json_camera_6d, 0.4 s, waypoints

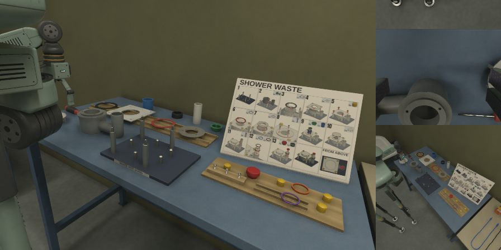R -479 -86 828, -7 93 37, -85 -25 46, 120. Base. Camera 1252, 7 -93 -37
{"arm": {"position": [-0.479, -0.086, 0.828], "rotation": [-0.518, 0.285, -0.807, -0.853, -0.249, 0.459], "gripper": 0.120}, "base": [0.000, 0.000, 0.000]}

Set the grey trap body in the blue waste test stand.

{"arm": {"position": [-0.477, -0.092, 0.826], "rotation": [-0.472, 0.298, -0.830, -0.879, -0.235, 0.416], "gripper": 0.120}, "base": [0.000, 0.000, 0.000]}
